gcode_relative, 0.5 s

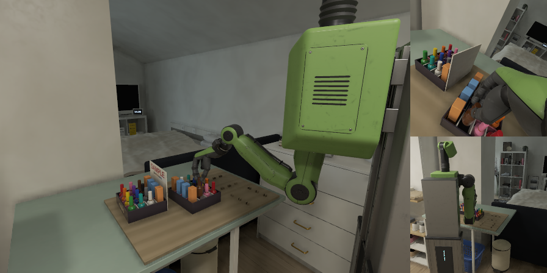R 460 -142 960, 9 18 -98, 97 -23 4, 7, tips 15 36 124, 24 57 125, 6 58 125, -10 43 56. Base. Camera 41 558 1310, 48 -85 -22, -87 -49 0

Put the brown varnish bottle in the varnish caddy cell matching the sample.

G91 G1 X-2.0 Y-0.8 Z-14.5 A-0.4 B0.4 C0.2 S0.0
